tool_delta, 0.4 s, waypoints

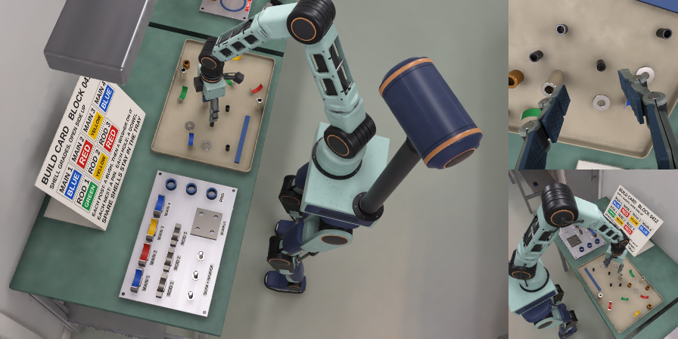R 11 1542 929, -1 100 -1, 32 0 -95, 66. Base. Camera 1641, 9 90 42, 100 -10 0

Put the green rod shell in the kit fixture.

R607381498500501473500 B500500500
